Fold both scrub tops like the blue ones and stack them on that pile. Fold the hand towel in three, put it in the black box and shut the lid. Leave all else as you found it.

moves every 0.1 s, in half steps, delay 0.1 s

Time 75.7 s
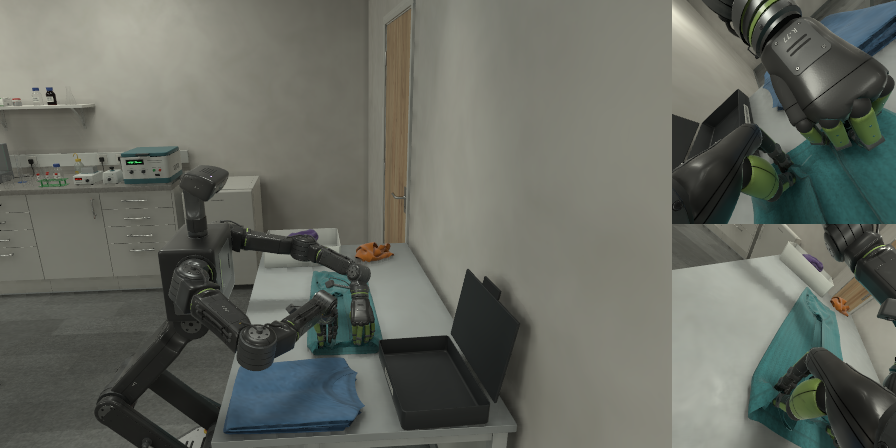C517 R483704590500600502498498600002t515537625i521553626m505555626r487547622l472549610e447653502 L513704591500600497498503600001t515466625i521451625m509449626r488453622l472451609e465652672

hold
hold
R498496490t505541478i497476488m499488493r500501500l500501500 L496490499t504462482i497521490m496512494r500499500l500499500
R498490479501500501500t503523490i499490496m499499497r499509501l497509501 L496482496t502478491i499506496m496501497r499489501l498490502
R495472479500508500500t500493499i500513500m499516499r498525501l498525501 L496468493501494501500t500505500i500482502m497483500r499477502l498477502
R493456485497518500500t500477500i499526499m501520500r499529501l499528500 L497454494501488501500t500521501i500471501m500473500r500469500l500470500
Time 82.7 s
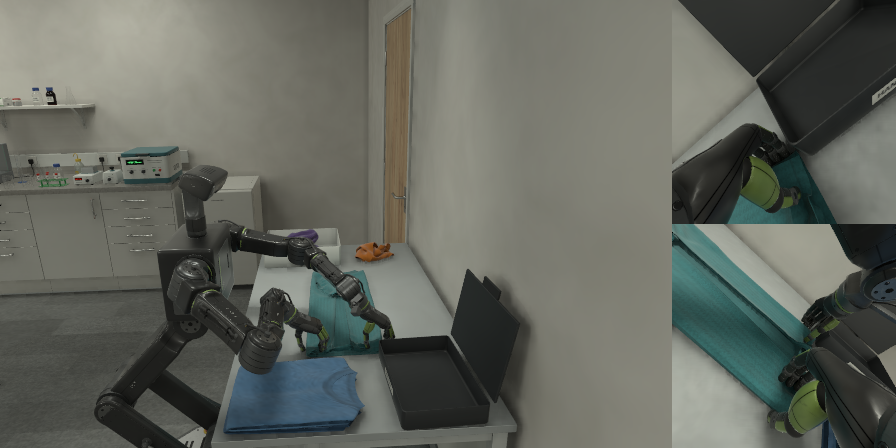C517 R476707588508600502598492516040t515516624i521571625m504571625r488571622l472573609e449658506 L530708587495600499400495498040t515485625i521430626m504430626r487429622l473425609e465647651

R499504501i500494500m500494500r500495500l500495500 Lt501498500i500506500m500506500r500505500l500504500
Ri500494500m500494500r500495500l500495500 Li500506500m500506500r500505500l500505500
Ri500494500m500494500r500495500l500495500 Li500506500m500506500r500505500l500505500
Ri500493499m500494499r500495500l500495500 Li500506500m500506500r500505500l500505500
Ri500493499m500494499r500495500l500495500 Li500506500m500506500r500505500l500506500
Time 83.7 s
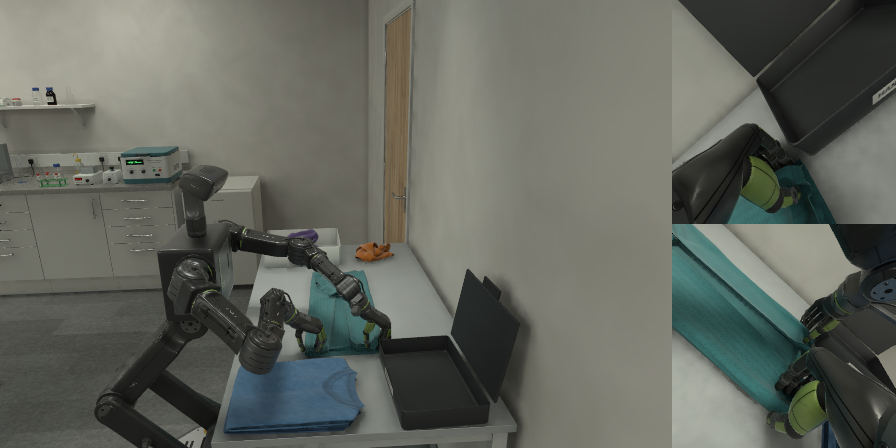C517 R477707588508600502598491515027t515514624i521556626m504557626r488556622l472556609e449658506 L530708588495600499400495498022t515485625i521448625m504447625r487445622l472441610e465647651

Ri500493498m500495500r500494500l500494500 Lt500491499i500501500m501500500r500507500l501508500
Rm500495500r500495500 Lt501486498i499502499m500501499
Ri500496499 Lt501481497i499504498m500502498
R496508502t500512499m500498499 Lt501481497i499506498m500503499
Rt501517498i499496499m500497498
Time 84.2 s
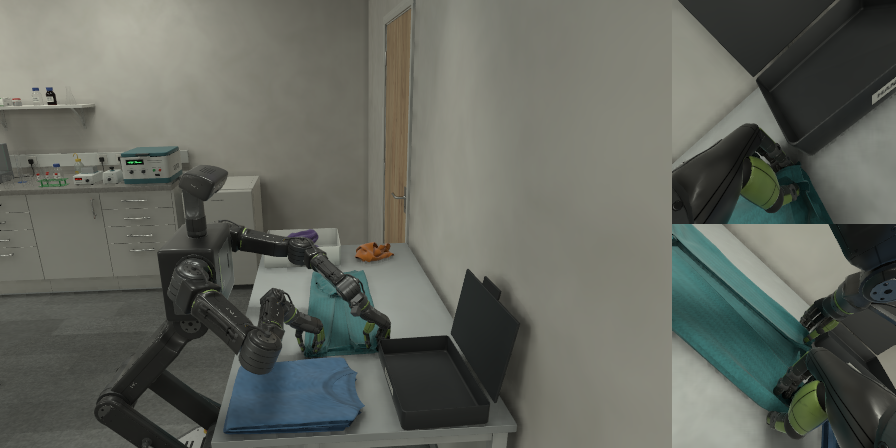C517 R477707588509600502598491515021t515514624i521548625m504551626r487548622l472549610e449658506 L530708587495600499400495498012t515479624i521453624m504451624r487453622l473450610e465647651

Rt501519498i499494498m500496498 L502504504i500504499m500502500
Rt501514498m500495499 Lt502487498i500505498m500503500
Rt500511498i500495498m500494499 Lt502487498
Rt500510498m500494499 Lt502486497m500503499
R494506500t501515497i499492497m501493498 Lt502481495i499506497m501504498
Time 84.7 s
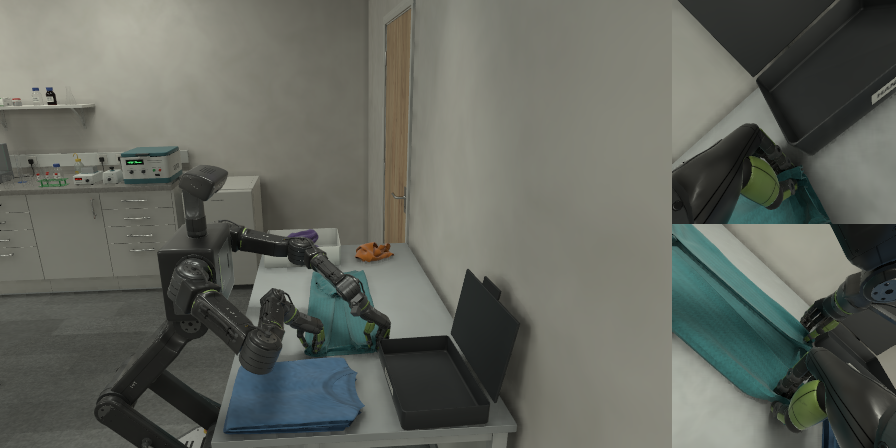C517 R477707588509600502598491515005t515528624i521547624m504549625r487547622l472549609e449659506 L530707587495600499400495498005t515474624i521456624m504454625r487453622l473451610e465647651

Rt502527491i498486493m501490496 L500504503t503469489i498512494m501507496
R494504500t504537484i497480490m502488494 L500502503t505459483i497517491m501509495
Rt504538483i497480489m502488493
R494504500 Lt505460482
Li497518490m500509494
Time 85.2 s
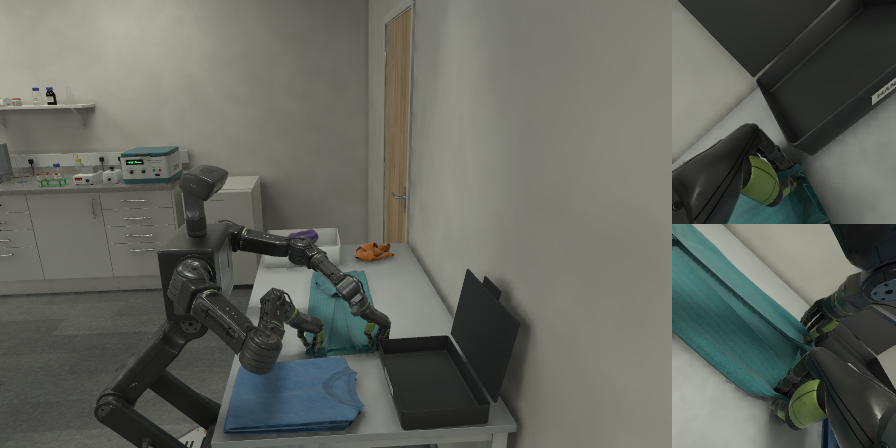C517 R477707588509600502598491516002t516531624i521548625m503547625r487547622l472549609e449658506 L530707587495600500400495498002t515471624i521455624m505455625r487453622l473451610e465647651

Rt504537482 Lt505460482
hold
Rt504537482 Lm500510494
hold
R496500502 L500498506
R494490503 L500488506
R495476506499500501500 L502474507500498497500
R495460506 L500458508
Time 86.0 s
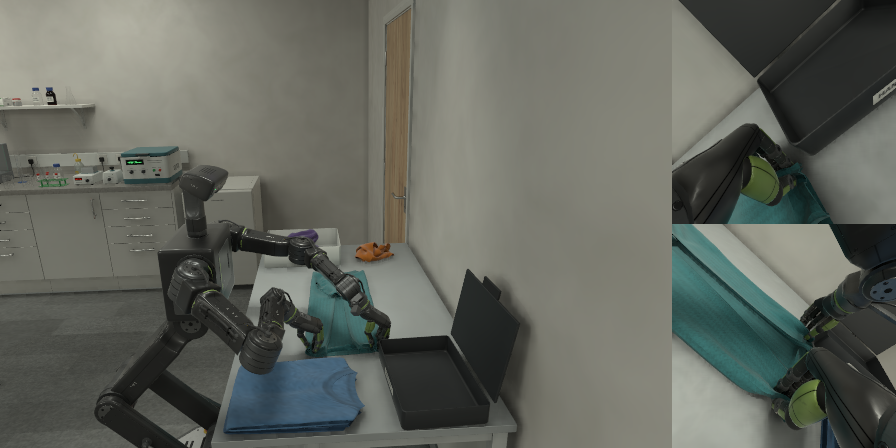C517 R477707588508600502598491515001t516531624i522548625m503547626r487547622l472549609e449658506 L530707588495600500400495498001t515470624i521454624m505454625r487453622l473451610e465646652

R495450506 L500446511
R496446507 L499444510
R496450507 L499448507
R497460506 L499460507
R499474501499500501500e507480501 L500472506
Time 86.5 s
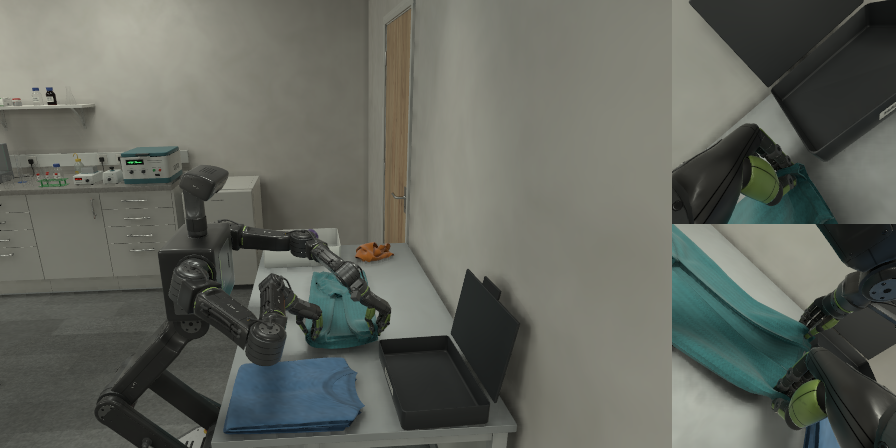C517 R476695590508600502598492516001t516531624i522548625m503547626r487547622l472549609e452653508 L531694590496600499400496497001t515469624i521453624m505454625r487453622l473451610e466640655

R499486501
hold
hold
hold
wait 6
R498490514499496499500 L498488514499502499500
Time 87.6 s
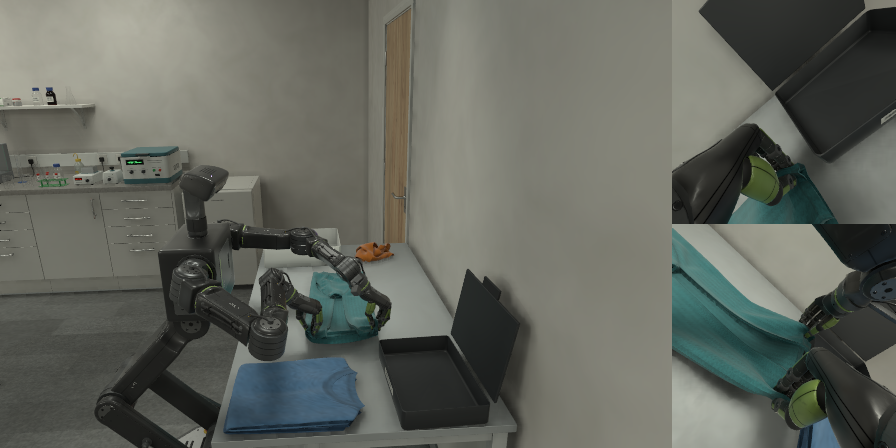C517 R476691590508600501598492516001t516531624i522548625m503547626r487547622l472549609e453650509 L531691590496600500400496497001t515469624i521453624m505454625r487453622l473451610e466639656

R498480528499490499500 L497476530497508500500
R497468547496484499500 L497464550494512500500e505480565
R497460558494482497500 L496458560493516499500
R497456561493480496500 L495458567493518499500
R496456560493480496500 L496456565493518499500
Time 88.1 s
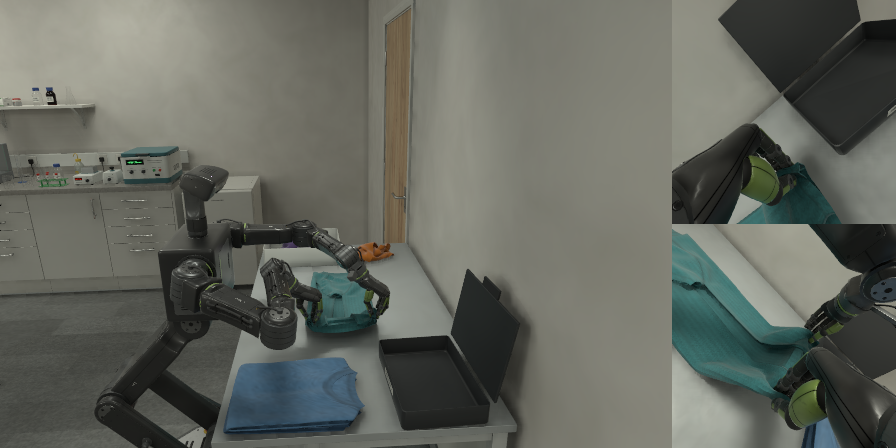C517 R476685600509600499596491528001t516531624i522548625m503547626r487547622l472549609e459648516 L530684600497600496400497507001t515469624i521453624m505454625r487453622l473451610e467635668

R495456558494480497500 L498456564493518499500
R495456558494480497500e526464554 L498454564492518500500
R496456562494478497500 L499456565492518500500
R496456562494478497500 L500456564493518499500
R497456561494480497500 L500454564494520500500e480488553
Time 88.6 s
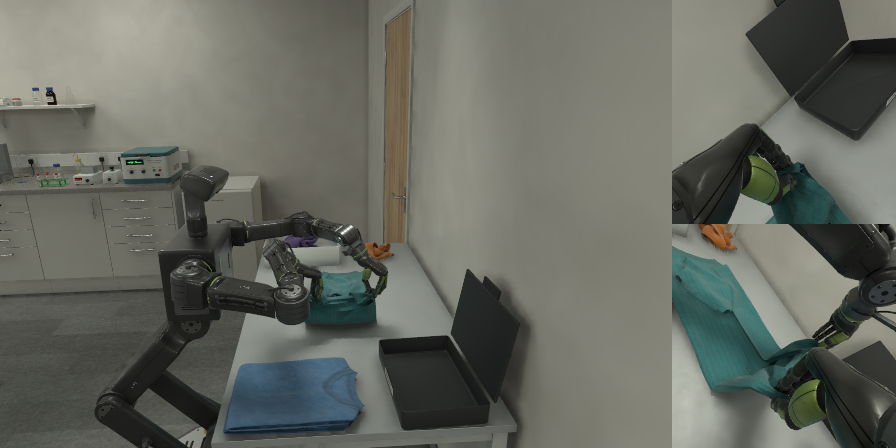C517 R476673616513599495588491546001t517532624i522549625m503547625r487547622l472549609e467639532 L530673617496599490403499523001t516469624i521453625m505454625r487453622l473451610e464634688

R497456561494480497500e513468553 L498452564494520500500e480486553
R497454558497480497500e508466546 L496452562496520499500
R500450558500480497500 L497450561497520500500
R499456554500478500500 L497460561500520503500
R500452555501478499500 L499452559499520501500
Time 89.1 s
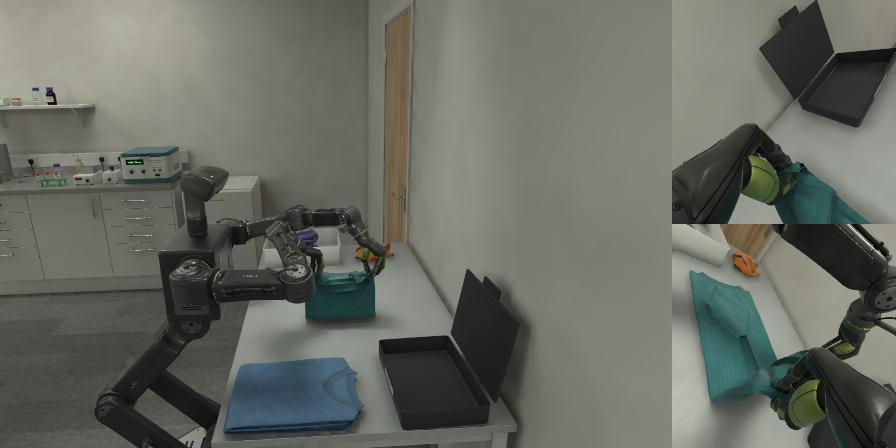C517 R476661632516599494578492562001t517532623i522549625m503547625r487547622l472549609e470631546 L530661634494599487408500540000t516469624i521453625m505454625r487453622l473451610e458631702

R499456557501478499500 L497454558499522501500
R497456558499480499500 L499454557497522500500e489484517
R497454561499480499500 L499454557499520499500
R496456562500478497500 L499454557500520500500
R497458561501478499500 L499458557499520501500
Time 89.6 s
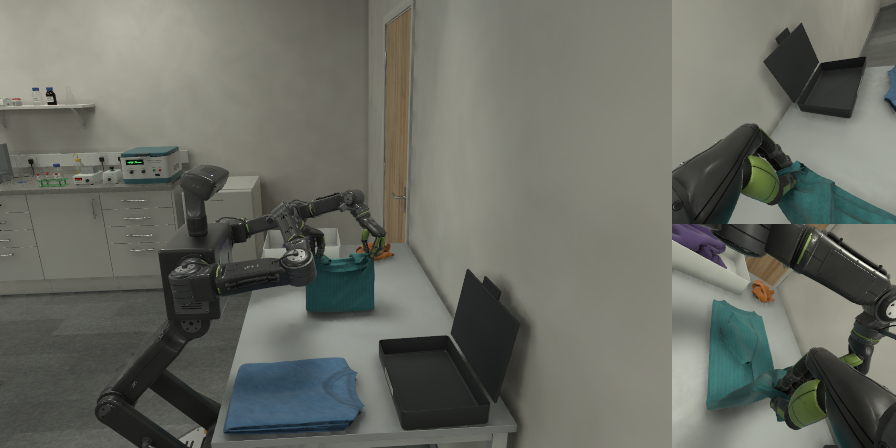C517 R476650649518598496564492577001t518532623i522549625m503547625r487547622l472549609e470624558 L530650650491599487418500557000t516469624i522453625m505454625r487453622l473451610e455628708

R499458557501480499500e490468540 L500458552499520501500
R498466545500484500500e487454529 L500466544500516500500
R495474531500488500500e488458519 L498474531500512500500
R496484516501494499500e493476507 L496484516
L497494503501502501500
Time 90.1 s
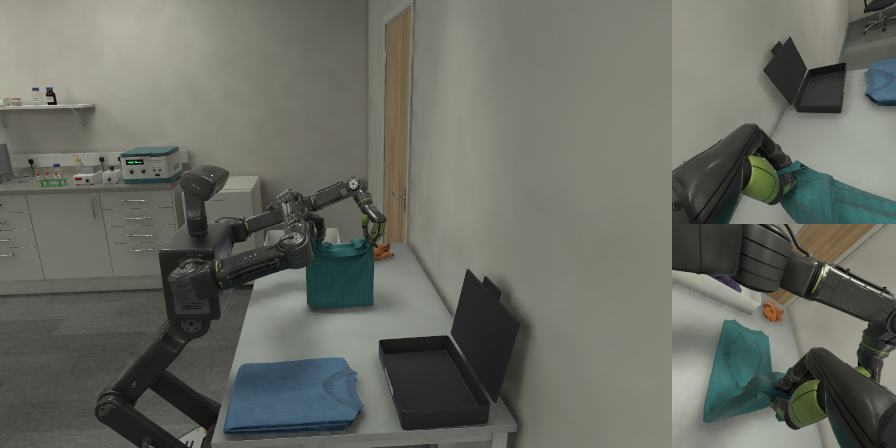C517 R476641662519598498551492586001t518532623i522549625m503547625r487547622l472549609e467615568 L530641662488598487427500568000t517469624i522453625m505454625r487453622l473451610e454624707

R498498496
hold
hold
hold
R496498496 L498496496
L498496493
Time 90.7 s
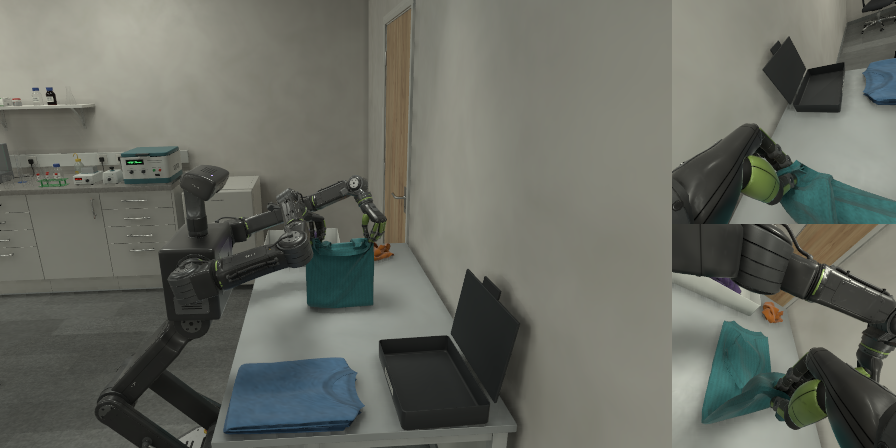C517 R476641662519598499551491585001t518532623i522549625m503547625r487547622l472549609e467614568 L530641662488598487427500568000t517469624i522453625m505454625r487453622l473451610e455624707

R497498494
hold
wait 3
L497498497
R497498494
L497498494 B500501500
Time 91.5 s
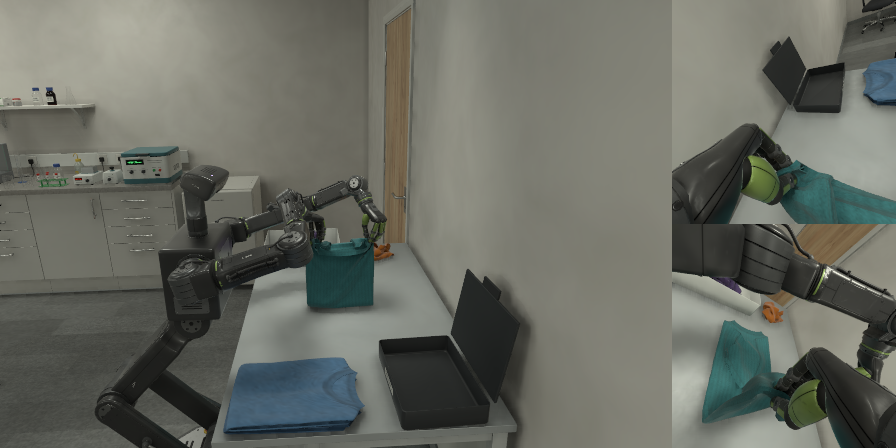C517 R476641661519598499551491585001t518532623i522549625m503547625r487547622l472549609e467614567 L530641662488598487427500568000t517469624i522453625m505454625r487453622l473451610e455624707

R498496493 L498498493 B500503500
R497496492 L498498490 B500504500
R498498490 L498496490 B500504500
R498498487 L498496487 B500505500
R498498484 L498496484 B500506500
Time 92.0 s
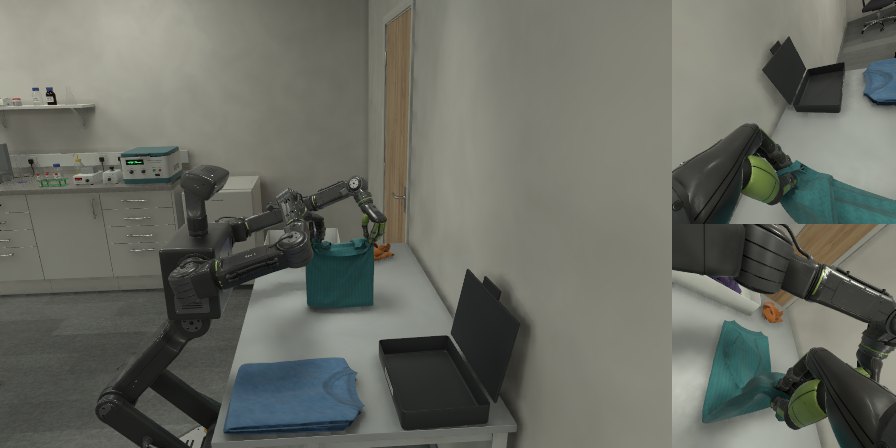C517 R476641661519598498551491585001t518532623i522549625m503547625r487547622l472549609e467614567 L530641662488598487427500568000t517469624i522453625m505454625r487453622l473451610e455624708

R497498483 L498498484 B500507500
R497498483 L498498484 B500508500
R498496482 L498498482 B500508500
R497496480 L498496479 B500509500
R498498476 L498496476 B500510500
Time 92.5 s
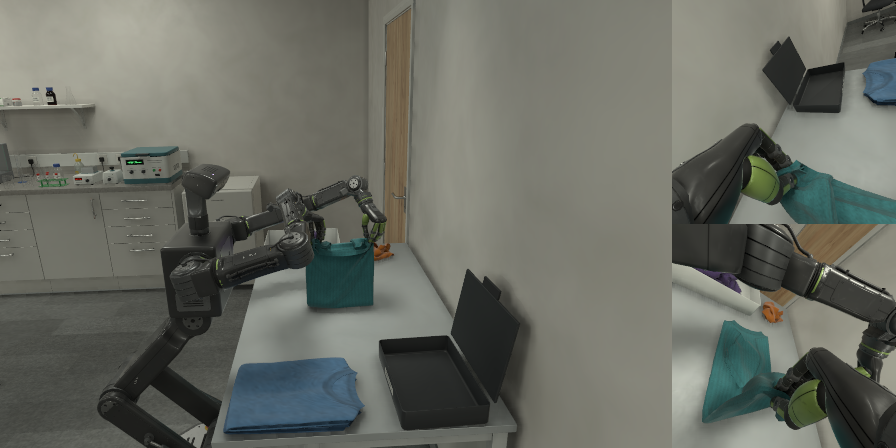C517 R476641661519598499551491585001t518532623i522549625m503547625r487547622l472549609e468614567 L530641662488598487427500568000t517469624i522453625m505454625r487453622l473451610e456624710

R498498476 L498496476 B500511499
R498498476 L498498476 B500511500
R499498475 L499498475 B500512500
R498498473 L499498472 B500513500
R498498470 L499498472 B500513499
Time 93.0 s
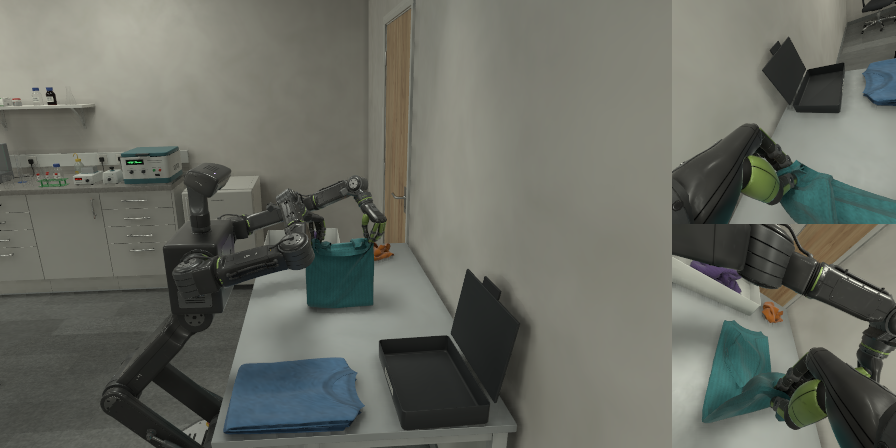C517 R476641661519598499551491585001t518532623i522549625m503547625r487547622l472549609e468615567 L530641661488598487427500568000t517469624i522453625m505454625r487453622l473451610e457624713

R498498470 L498498470 B500513500
R499496469 L499496469 B500514500
R498496468 L499496466 B500515500
R498498468 L498498468e508492483 B500516500
R498500468 L498498468e504494484 B500516500
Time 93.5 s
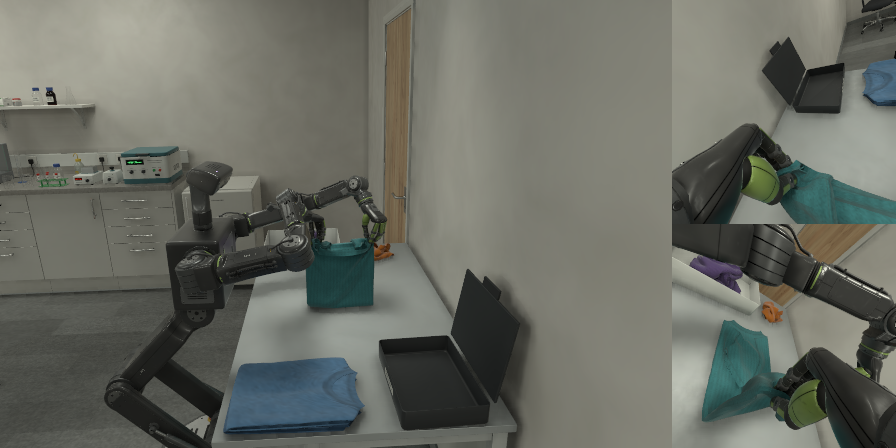C517 R476641660519598499551491585001t518532623i522549625m503547625r487547622l472549609e467617568 L530641661488598487427500569000t517469624i522453625m505454625r487453622l473451610e459623717

R498498468 L499496466e509492479 B500516500
R498498465 L499496466 B500516499
R499496463 L499496466 B500517499
R499498463 L499498463 B500517500
R499498466 L499498466 B500517500
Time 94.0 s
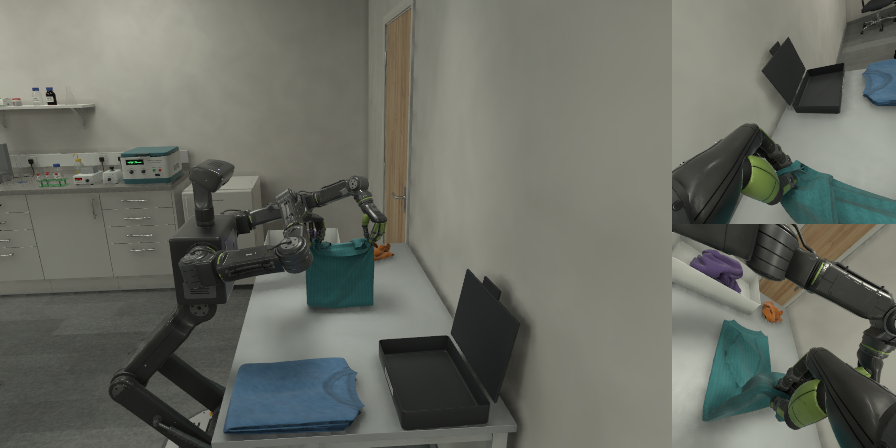C517 R476641660519598499551491585001t518532623i522549625m503547625r487547622l472549609e466618568 L530641660487598487427500569000t517469624i522453625m505454625r487453622l473451610e460622721

R499498466 L498498465 B500517500
R499498463 L499498463 B500518500
R499498463 L499496463 B500518500
R498498465 L499496466 B500518500
R498498465 L499498466 B500517500
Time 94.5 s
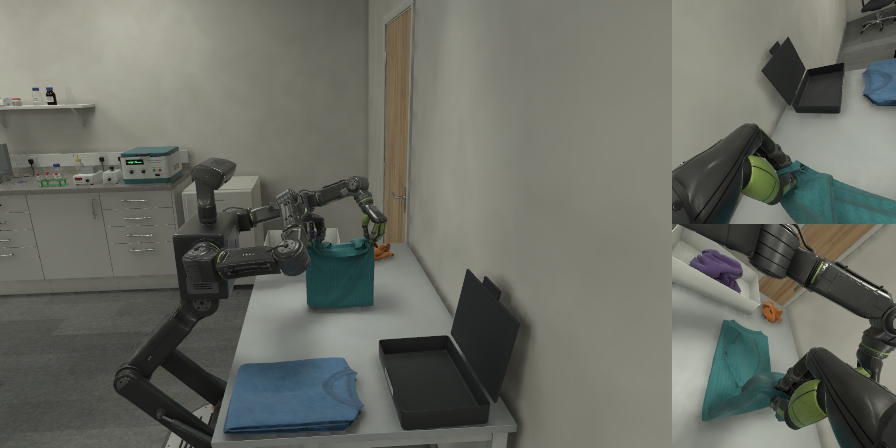C517 R476641660519598499551491585001t518532623i522549625m503547625r487547622l472549609e464620568 L530641660488598487427500569000t517469624i522453625m505454625r487453622l473451610e462621724

R498498465 L499498463 B500517500
R498498465e485500466 L499498463 B500517499
R498498465 L498498465 B500517499
R499496466 L498498468 B500517500
R499496466 L499496466 B500517500
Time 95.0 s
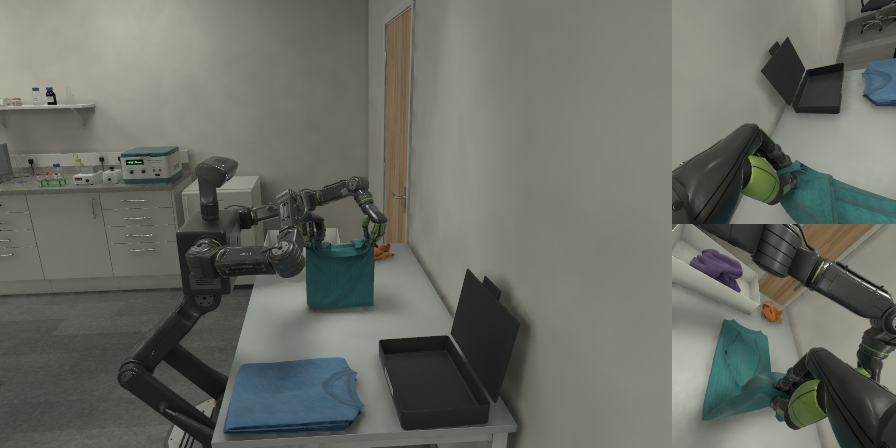C517 R476641660519598499552491585001t518532623i522549625m503547625r487547622l472549609e460621568 L530641660487598488427499569000t517469624i522453625m505454625r487453622l473451610e463621726

R498498468 L499498469 B500517500
R499500469 L499498469 B500516500
R499498469 L499498469 B500516500
R498498470 L498496470e499490475 B500515500
R498498470 L498496470 B500515500
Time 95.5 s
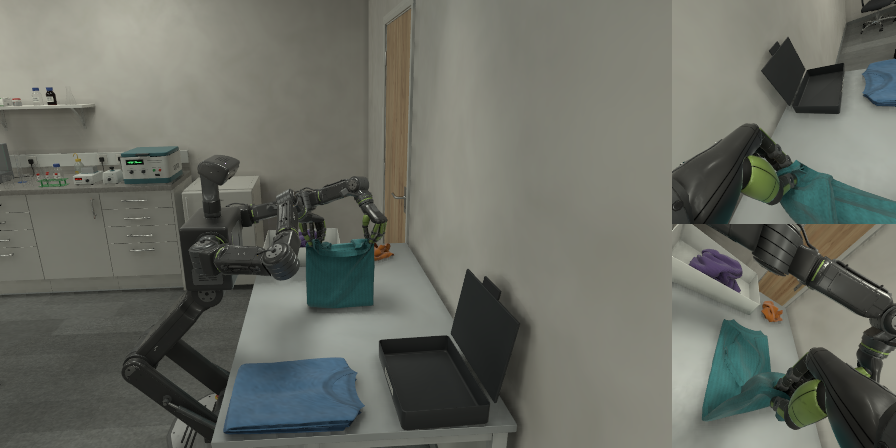C517 R476641660519598499552491585001t518532623i522549625m503547625r487547622l472549609e456624569 L530641660487598487427499569000t517469624i522453625m505454625r487453622l473451610e464620727

R498498473 L498496473 B500515500
R498498473 L498498473 B500514499
R498498476 L499498477 B500513499
R498498476 L498498476 B500513500
R498498476 L498498476 B500512500
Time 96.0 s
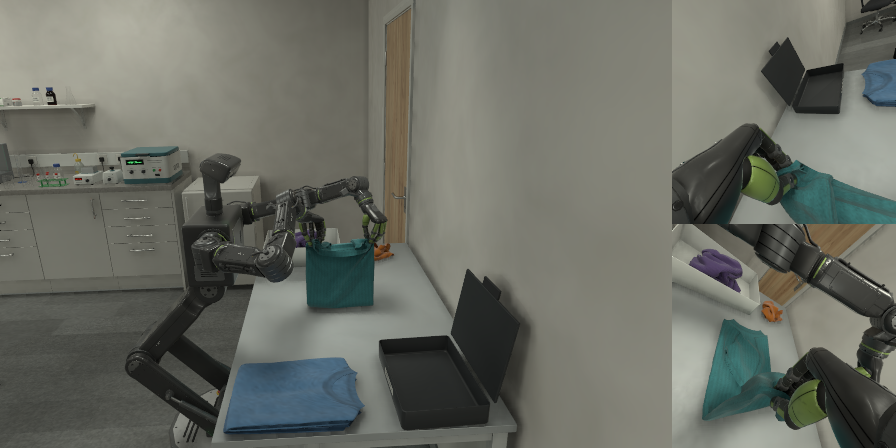C517 R476641660519598499552491585001t518532623i522549625m503547625r487547622l472549609e451626570 L530641660487598488427499569000t517469624i522453625m505454625r487453622l473451610e464618728

R497498480 L498498479 B500511500
R498498482 L497498480 B500511500
R498496482 L498496484 B500510500
R498496484 L498496484 B500509500
R498498484 L498498484 B500508500
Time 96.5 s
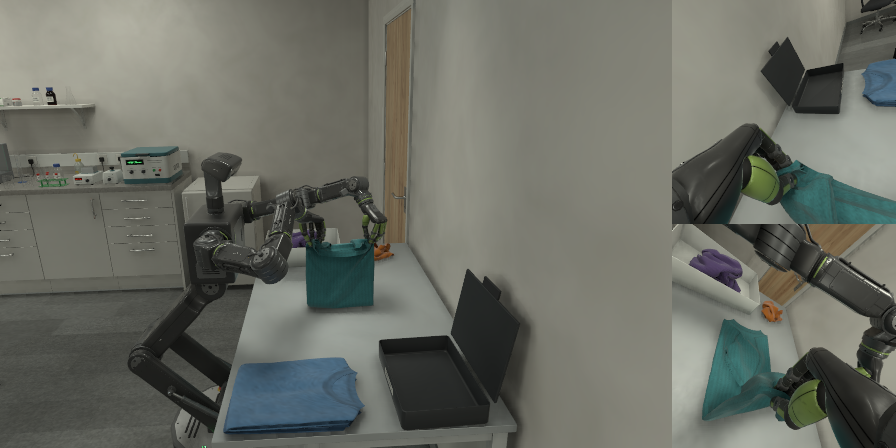C517 R476641660519598499552491585001t518532623i522549625m503547625r487547622l472549609e447627571 L530641660487598488428499569000t517469624i522453625m505454625r487453622l473451610e463617728

R497498486 L498498487 B500508500
R497498489 L498498490 B500507500
R497498492 L497496492 B500506500
R498498493 L497496492 B500505500
R498498493 L497498494 B500504500
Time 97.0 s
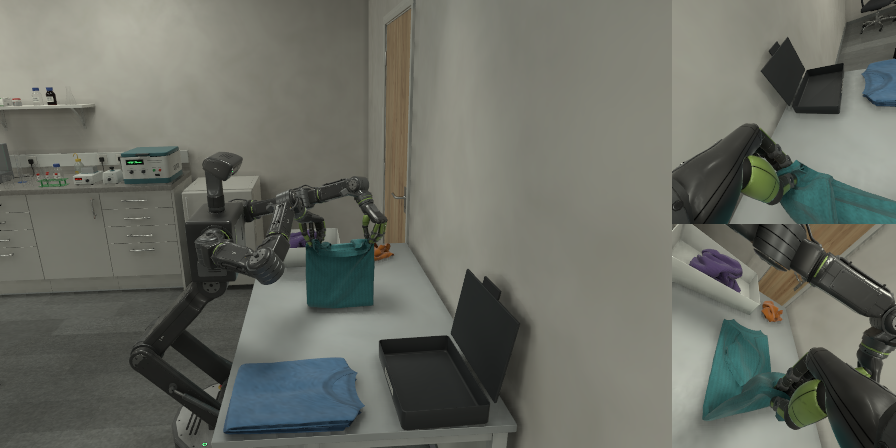C517 R476641660519598499552491585001t518532623i522549625m503547625r487547622l472549609e444628572 L530641660487598488428499569000t517469624i522453625m505454625r487453622l473451610e463617727

R497498494 L497498497 B500503500
R497496497 L497498497 B500503500
hold
hold
R497498500 L497498503
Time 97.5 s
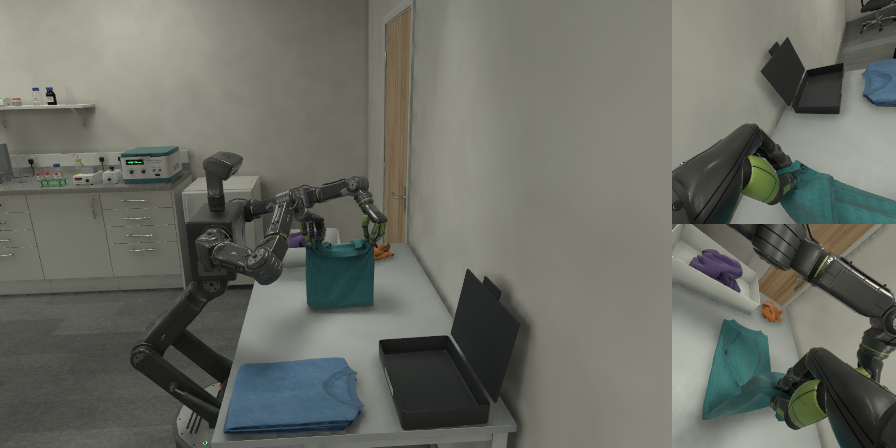C517 R476641660519598499552491585001t518532623i522549625m503547625r487547622l472549609e443628573 L530641660487598488428499569000t517468624i522453625m505454625r487453622l473451610e462617727

R497498500
hold
hold
hold
hold
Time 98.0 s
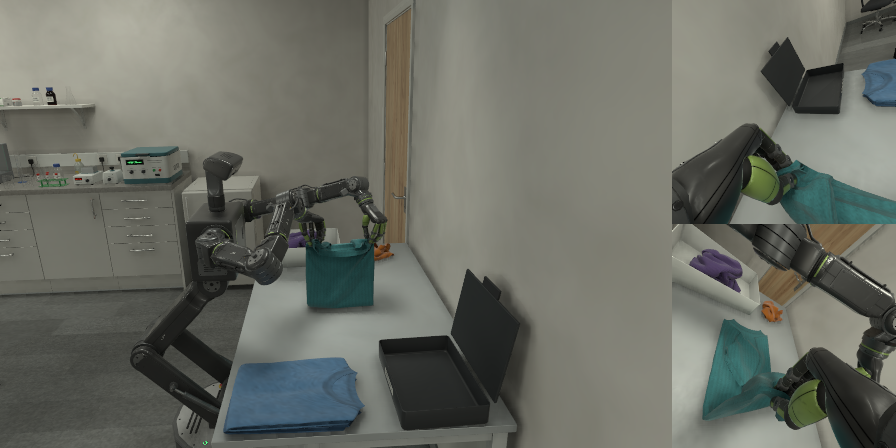C517 R476641659519598499552491585001t518532623i522549625m503547625r487547622l472549609e443628573 L530641659488598488427500569000t517468624i522453625m505454625r487453622l473451610e462617727

L496498502
hold
hold
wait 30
R496502516497498500500 L496502516499502499500
R497508533494496500500 L495508534496504499500e510508545
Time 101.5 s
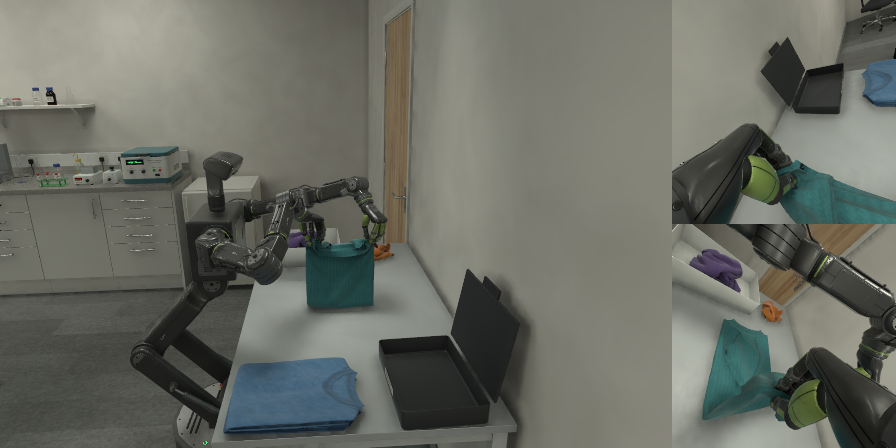C517 R476641660519598499552491585001t518532623i522549625m503547625r487547622l472549609e443628573 L530641659488598488427500569000t517468624i522452625m505454625r487453622l473451610e462617727

R499514551493496502500 L497518552494508500500e507514565
R496522562490494502500 L496524565493510499500
R495526567490492502500 L495526567493512499500
R495530564490492502500 L496526565492512500500
R496530562490494502500 L496528560492512500500
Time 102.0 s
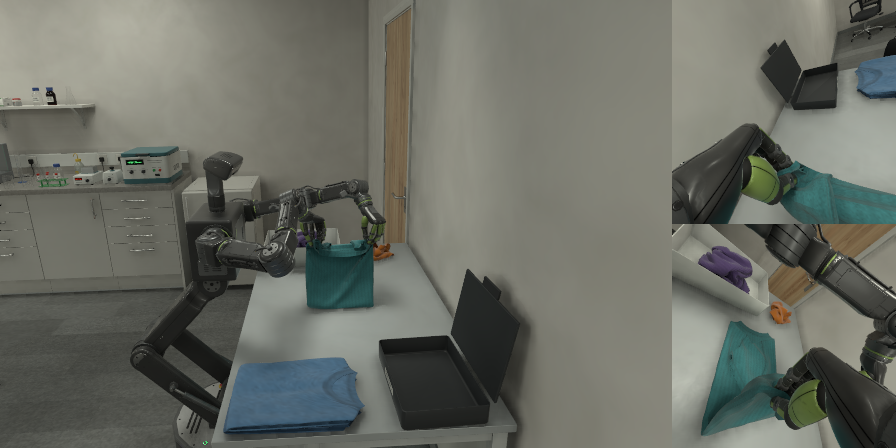C517 R476646672518598493547498588001t518532623i522549625m503547625r487547622l472549609e453627584 L530647672488598484432504574000t517468624i522452625m505454625r487453622l473451610e464622744

R496534560489494500500 L495534558492510500500
R496538557487492502500 L495538558490510499500
R496542554487492502500 L495540558490510499500
R496544554487494502500 L494540555490508499500
R497544552487494502500m502490494 L496542554490508499500
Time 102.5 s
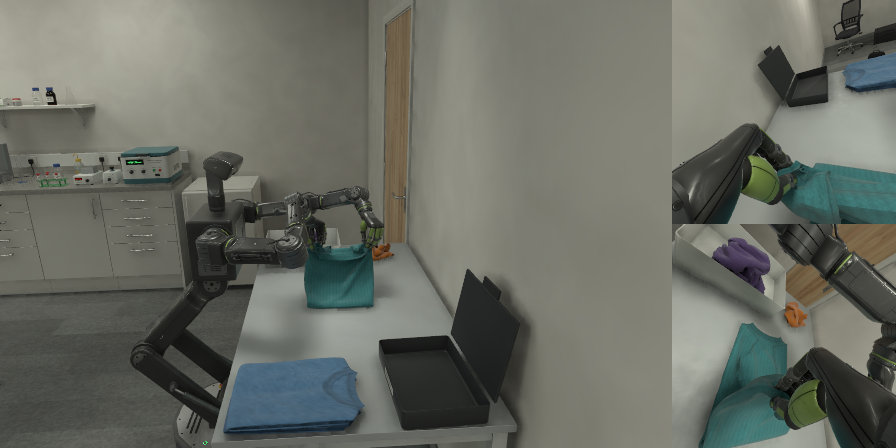C517 R476656687517597483541508591000t519532623i522549625m503546625r487547622l472549609e462627601 L529656687486596477440510579000t517468624i522452625m505454625r487453622l473451610e463633760

R496546551486494503500 L496544551491508497500
R496548551487494502500 L496544551491508497500
R497548552487494502500 L496544548490508499500
R497546552490494502500e510508559 L496546548490508499500
R499546551490494502500 L496546548489506497500
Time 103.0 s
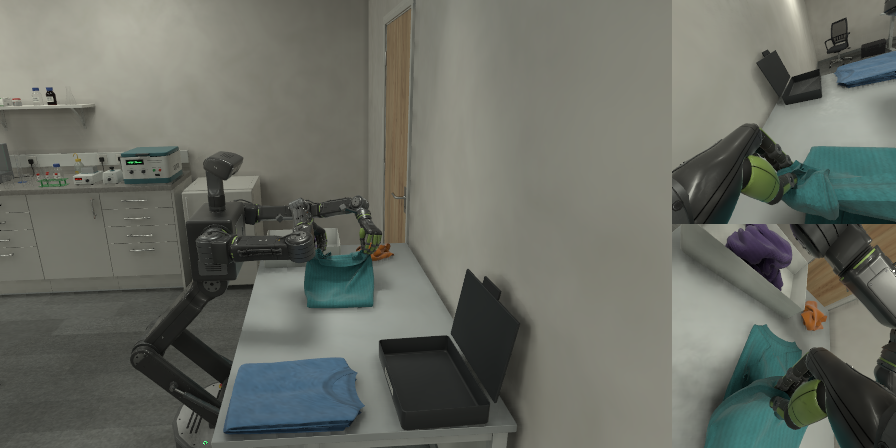C517 R476669701517595472536521591001t519532623i522549625m505546625r487547622l472549609e467630618 L528668701486594469446519582000t517468624i522452625m505454625r487453622l473451610e459644770

R499546551489494500500t501536483 L499546551489504497500
R496546548490494502500 L497546550490506499500
R494544547490494502500 L497544550490506499500
R496544548490494502500 L497544550489506497500
R496544551489494500500 L497542552489506497500
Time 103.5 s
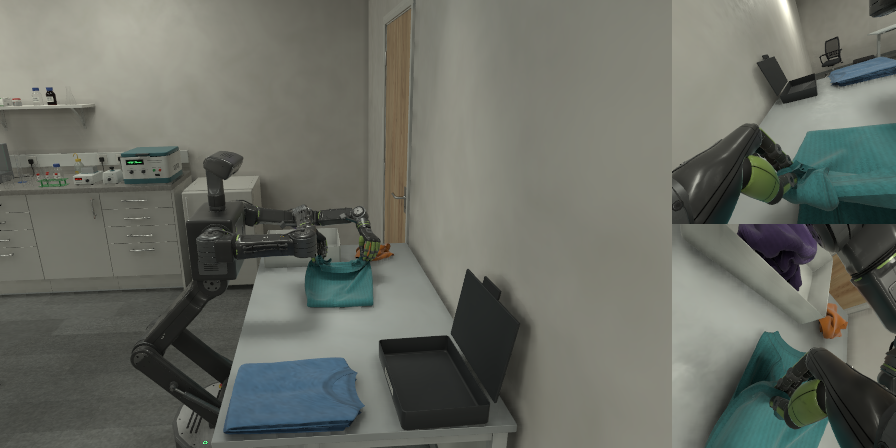C517 R475682715517591463531531590000t519532624i522549625m505546625r487547622l472549609e468633635 L528681715485591461450528582000t517468624i522452625m505454625r487453622l473451610e454654775

R497542552489494500500 L496542554489506497500t503463482
R497542552487494502500 L494542552489506497500
R497542552487496502500 L496542551486504498500
R496540551487496502500 L497538550486504498500
R497532541489498500500 L497534541487502499500
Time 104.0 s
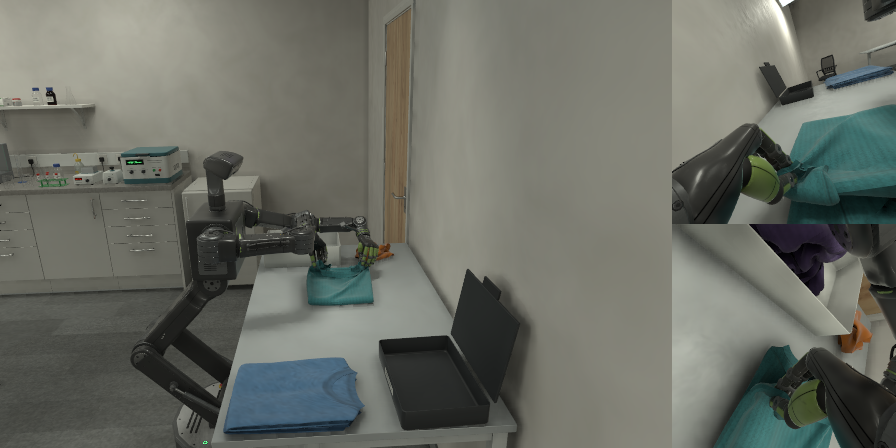C517 R475694729517587453526542587000t520532624i522549625m505546625r487547622l472549609e464638655 L528693729485586450455539580000t517468624i522452625m505454625r487453622l473451610e452660775

R498522528490500499500 L498522526490502499500
R498512514 L497510511
hold
hold
hold
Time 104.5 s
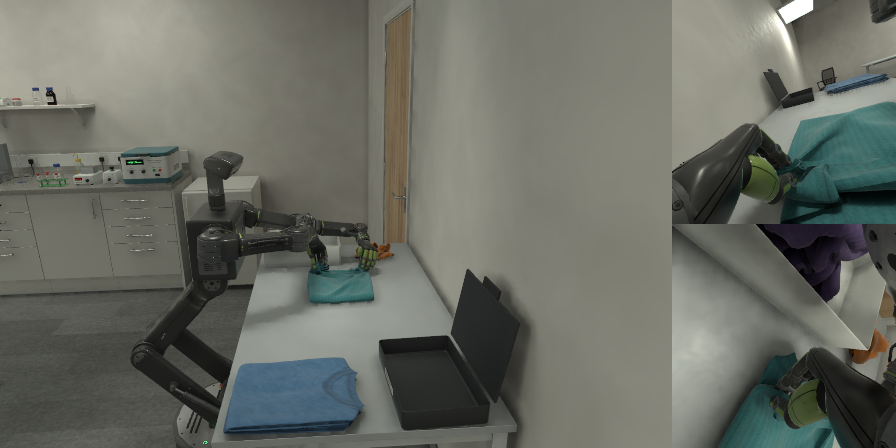C517 R475699736518583447525548584000t520532624i522549625m505546625r487547622l472549609e460640666 L528699736485581444456546578000t517468624i522452625m505454625r487453622l473451610e456658769

L496498499500500500500
R497498497501500501500t500533485i497480490m500492495r500502500l499502500 L496498499503500500500t502466485i497519491m500508495r500498500l499499500
R498498496509500503500t498518494i499496497m499505499r499511501l497510501 L496496496508500500500t500481493i499503497m499495498r500492500l497490501
R498498496517500502500t496496500i500516500m499518501r499521501l498521501 L496498496517500500500t498504500i500483501m500482501r498478501l498481501
R499498499524500504500t496486501i500523501m500529502r499523501l500522500 L497500497523500497500t498514501i500474501m500476501r499476500l500474500
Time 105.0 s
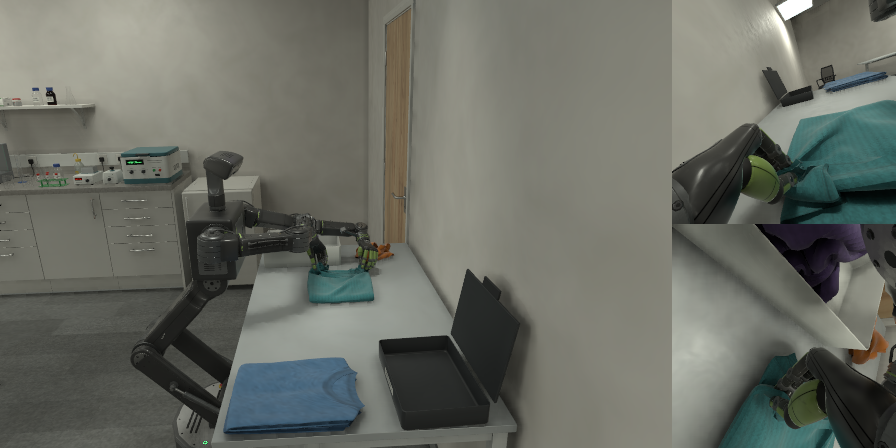C517 R475699736517584449525546585001t519533624i521550625m504547625r487550622l471551610e460641664 L528699736485583446456543579000t517467624i521451625m502453625r487451622l472449610e456659770

R499500501527502506500t496482501i499521500m501524500r501514499 L497500503528502494500t497518501i499475499m501481500r501483500l502481499
R500502506527504506500i499515499m501514499r501509498l501508499 L496500510529502492500i499485500m501486500r502491499e491488530
R499504513529502508500t499496500i500505499m500503499r501505499l501506499 L496500516529504492500t500504500i500496500m501493500r501495499l501497499
R498504517529502508500m500499500 L495502520529504492500i500501500m500497500
R499502524529502508500 L495500526528506491500
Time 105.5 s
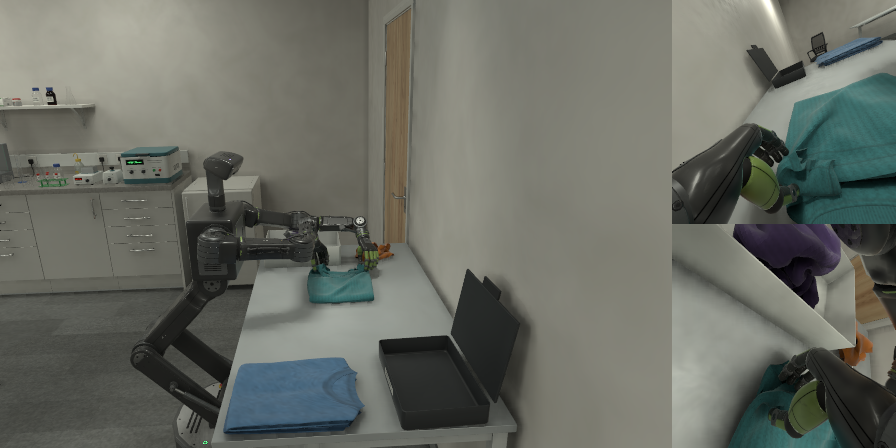C517 R475701739512595471524526594042t515518624i521575625m504576625r487573622l471574609e464647654 L528701739489594469460524588042t515482624i521424626m504426625r488427622l472423610e452657777

R499502533526502508500l501501500 L497498535528508491500
R498496531524504506500 L497494538527508492500
R499486518523508508500 L497486533522508491500
R500472506517510508500e507490484 L495470520517510491500
R499458499511512505500e510470487 L493456510511508494500
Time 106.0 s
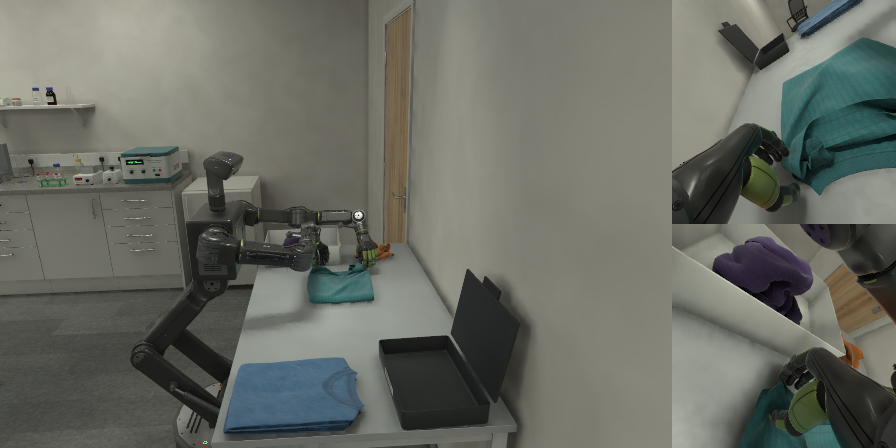C517 R474700747504600493527505596040t515519624i521574625m504575625r488575622l473577609e464653650 L528700749496600493467505594040t515481624i521426625m504426625r487425621l472423609e451653782

R497446494507516504500e510460493 L492446506507506496500
R497444492504520504500e510450493 L492444503504506496500
R498446487503524503500e508448494 L493444499503506497500
R499448480501528501500e505456494 L494448495501506499500
R498452470500530500500 L497452492500506500500
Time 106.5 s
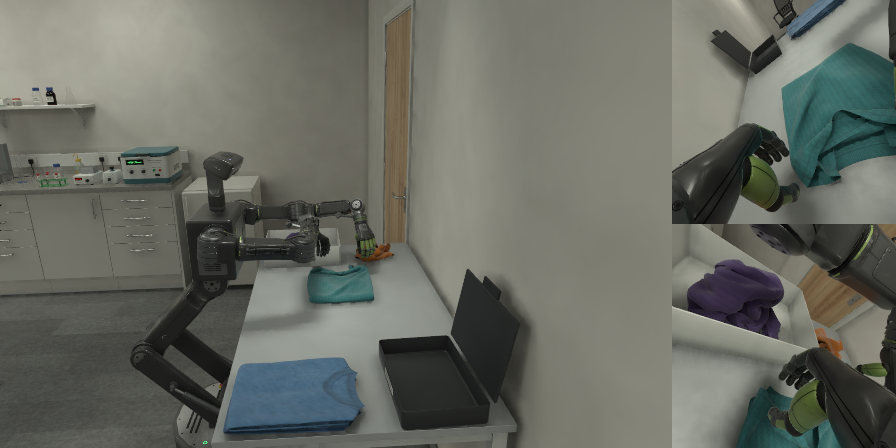C517 R474688746500600500542500591040t515519624i521574625m504574625r488575622l473577609e466642647 L527688751500600500473500596040t515481624i521426625m504426625r487425621l472423609e450647785

R498458462500528500500e507464481 L495456487
R497462459500526500500e505454474 L495462485500504500500
R496462458500524500500e502450477 L495466482500504500500
R495464456500522500500 L498466479500504500500
R496472452499522501500 L497474477501504501500
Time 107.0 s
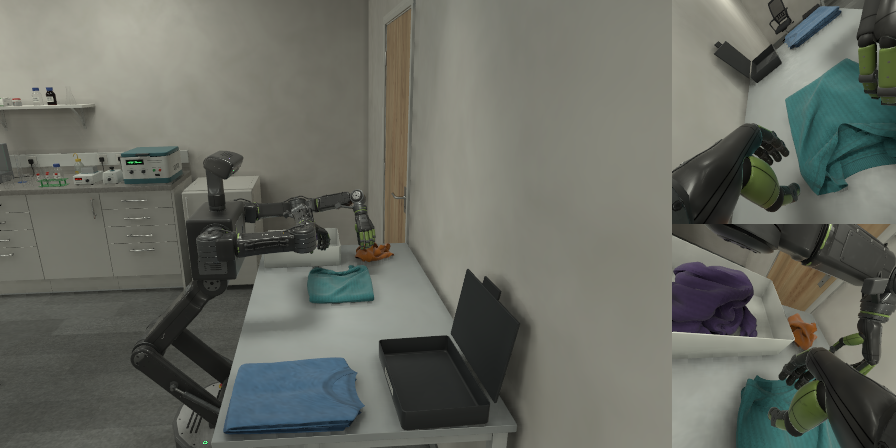C517 R474676737500600501564499577040t515519624i521574625m504574625r488575622l473577609e467630641 L526676748500600500477500597040t515481624i521426625m504426625r487425621l472423609e452642784

R497470456499520501500 L498468479500504500500
R496480463497516500500 L497478480500504500500
R496488475499510499500 L498486487
L497494494
hold
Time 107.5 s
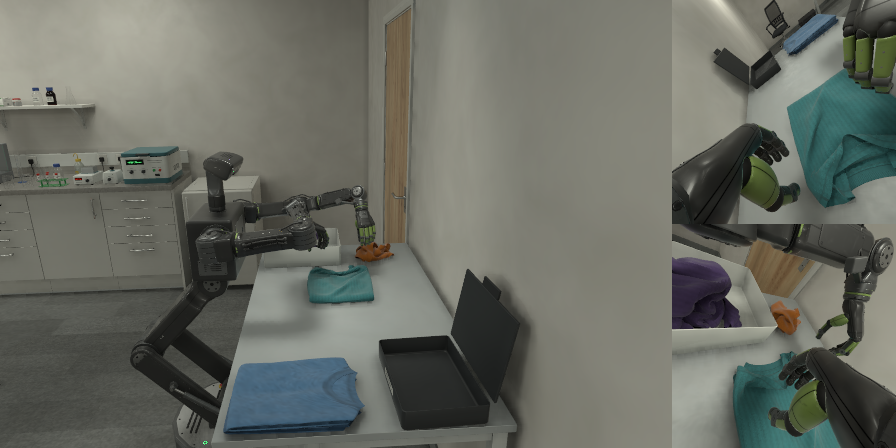C517 R474671727500600500575500566040t515519624i521574625m504574625r488575622l473577609e468626634 L526671744500600500481500598040t515481624i521426625m504426625r487425621l472423609e454639781

L497498497
hold
hold
hold
B501504494
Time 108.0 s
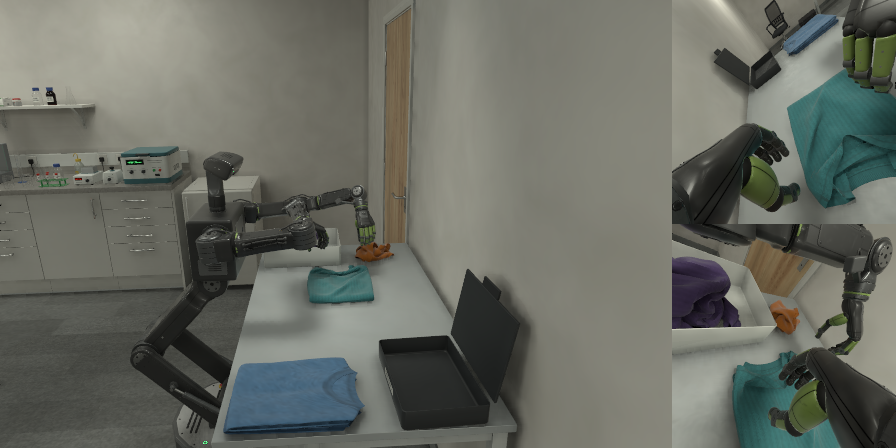C517 R474671727500600500575500566040t515519624i521574625m504574625r488575622l473577609e468626634 L526671744500600500481500598040t515481624i521426625m504426625r487425621l472423609e454639781

B503510481
B506518467
B508525454
B510532443
B512536434
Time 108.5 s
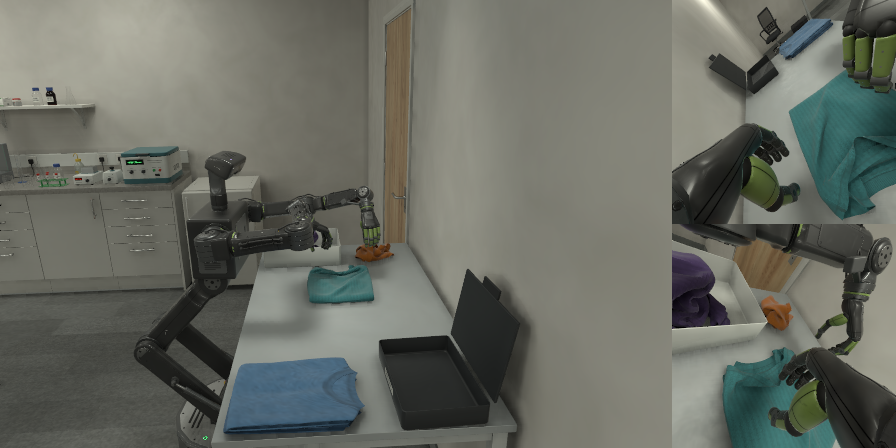C517 R479671725500600500581500559040t515519624i521574625m504574625r488575622l473577609e465626633 L533671737500600500489500599040t515481624i521426625m504426625r487425621l472423609e464639781

B514539429
B514540426
B514540426
B513538430
B512536435
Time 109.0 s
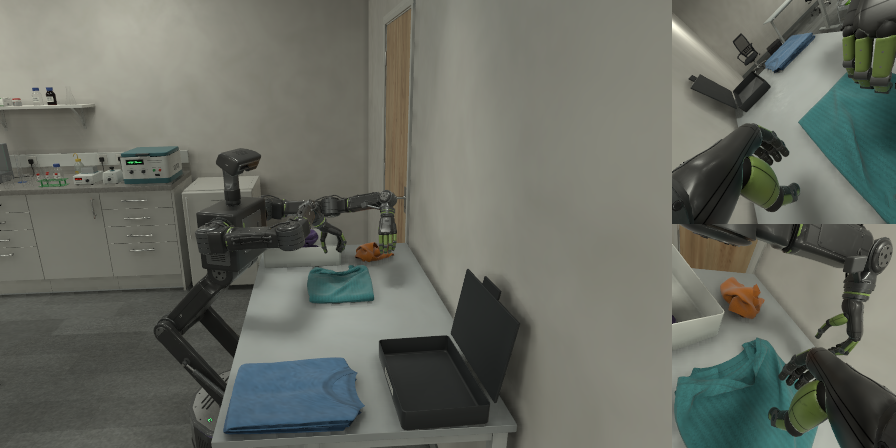C517 R494671718500600500593500535040t515519624i521574625m504574625r488575622l473577609e456626632 L549671715500600500516500599040t515481624i521426625m504426625r487425621l472423609e494639775

B511531443
B508525455
B506518468
B503510482
hold
